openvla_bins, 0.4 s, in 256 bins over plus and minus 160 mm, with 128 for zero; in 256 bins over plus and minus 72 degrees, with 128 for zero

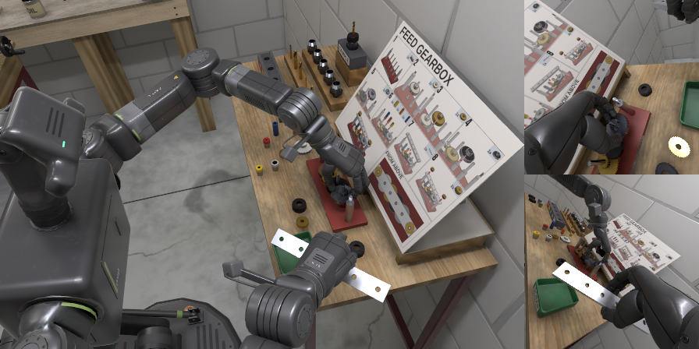R 118 159 708, 30 37 88, 47 -86 20, 26, tips 16 25 124, 24 66 125, 6 66 125, -10 43 56, -22 42 51. L 184 35 895, 10 66 74, -89 -27 36, 30, tips 15 -24 124, 23 -70 125, 6 -69 125, -10 -40 66, -21 -39 60. Base. Camera 782, -10 -66 -74

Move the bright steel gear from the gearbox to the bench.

128 128 128 128 128 128 30 128 128 128 128 128 128 128 128 128 128 128 128 128 128 128 128 129 128 128 128 128 43 129 118 126 128 132 127 128 132 126 128 128 126 128 128 126 128 128 128
